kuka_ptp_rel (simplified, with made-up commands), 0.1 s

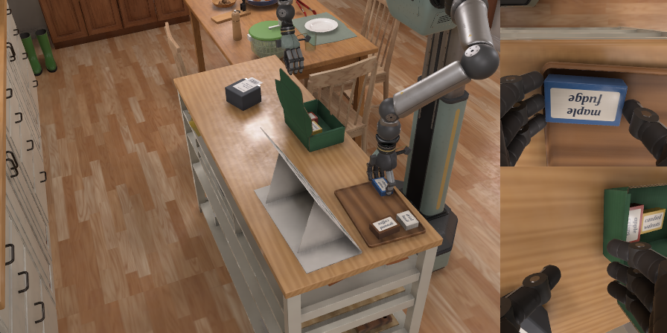R joints 93 63 -114 112 -51 6 46, 476 -241 169, 6 38 -92, -4 93 38, 44, tips 0 -31 145, 23 30 147, 0 30 147, -23 30 147. L joints 78 65 -116 98 -54 -10 26, 430 413 32, 0 0 -100, 9 100 0, 73, tips 0 46 145, 23 -45 147, 0 -44 147, -23 -44 147. Torso joints 925. Base. Camera 1268 1581 1259, -23 -74 -63, -93 35 -7

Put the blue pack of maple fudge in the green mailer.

R: GRIP(44.5)
L: PTP_REL {A1 1.29, A2 0.78, A3 0.69, A4 1.54, A5 -2.04, A6 0.14, A7 0.32}
L: GRIP(62.4)
L: SET_thumb({thumb_x 0.0, thumb_y -5.0, thumb_z -0.9})
L: SET_index({index_x 0.0, index_y 2.5, index_z -1.0})
L: SET_middle({middle_x 0.0, middle_y 2.1, middle_z -1.0})
L: SET_ring({ring_x 0.0, ring_y 3.1, ring_z -1.0})
